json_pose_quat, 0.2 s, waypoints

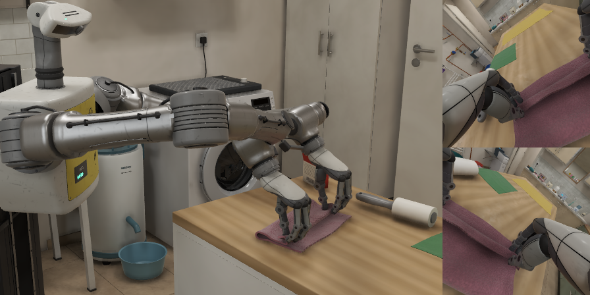R 638 -49 31, 0 0 -100, 87 -50 0, 11, tips 16 36 136, 26 63 137, 7 65 137, -12 58 133. L 734 132 31, 0 0 -100, -90 44 0, 12, tips 16 -37 136, 26 -65 137, 7 -64 137, -11 -60 133. Camera 643 -1360 623, -12 95 -28, 99 13 0
{"right": {"position": [0.638, -0.049, 0.031], "rotation": [0.001, 0.865, 0.501, 0.000], "gripper": 0.011, "thumb": [0.016, 0.036, 0.136], "index": [0.026, 0.063, 0.137], "middle": [0.007, 0.065, 0.137], "ring": [-0.012, 0.058, 0.133]}, "left": {"position": [0.734, 0.132, 0.031], "rotation": [0.000, 0.531, -0.847, -0.001], "gripper": 0.012, "thumb": [0.016, -0.037, 0.136], "index": [0.026, -0.065, 0.137], "middle": [0.007, -0.064, 0.137], "ring": [-0.011, -0.060, 0.133]}}

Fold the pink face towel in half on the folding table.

{"right": {"position": [0.650, -0.055, 0.032], "gripper": 0.104, "thumb": [0.009, -0.010, 0.133], "index": [0.025, 0.113, 0.135], "middle": [0.006, 0.111, 0.136], "ring": [-0.011, 0.113, 0.131]}, "left": {"position": [0.746, 0.125, 0.031], "gripper": 0.103, "thumb": [0.009, 0.010, 0.133], "index": [0.025, -0.112, 0.135], "middle": [0.006, -0.110, 0.136], "ring": [-0.011, -0.113, 0.132]}}
